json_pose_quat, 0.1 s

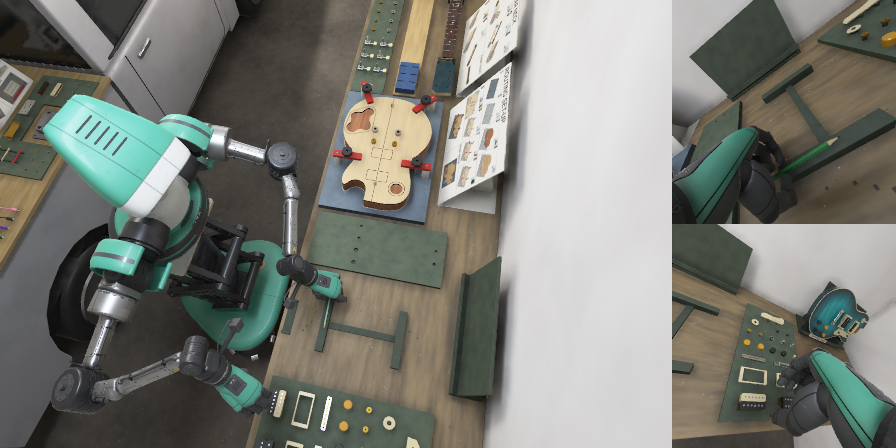R 453 -416 207, 0 1 -100, 91 -42 -1, 28, tips 15 25 124, 21 68 125, 4 69 125, -12 69 122, -27 71 109. L 549 -113 2, 0 -7 -100, -100 -4 0, 7, tips 18 -31 107, 18 -62 107, 6 -43 74, -10 -42 63, -22 -40 57. Base. Camera 744 -434 1303, -16 40 -90, 97 22 -8
{"right": {"position": [0.453, -0.416, 0.207], "rotation": [0.003, -0.843, -0.538, 0.000], "gripper": 0.028, "thumb": [0.015, 0.025, 0.124], "index": [0.021, 0.068, 0.125], "middle": [0.004, 0.069, 0.125], "ring": [-0.012, 0.069, 0.122], "little": [-0.027, 0.071, 0.109]}, "left": {"position": [0.549, -0.113, 0.002], "rotation": [0.025, 0.720, -0.693, 0.024], "gripper": 0.007, "thumb": [0.018, -0.031, 0.107], "index": [0.018, -0.062, 0.107], "middle": [0.006, -0.043, 0.074], "ring": [-0.010, -0.042, 0.063], "little": [-0.022, -0.040, 0.057]}, "base": [0.000, 0.000, 0.000]}

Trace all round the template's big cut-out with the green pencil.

{"right": {"thumb": [0.015, 0.025, 0.125], "ring": [-0.012, 0.070, 0.122], "little": [-0.028, 0.072, 0.109]}, "left": {"position": [0.549, -0.113, 0.006], "ring": [-0.010, -0.042, 0.065], "little": [-0.021, -0.040, 0.058]}}
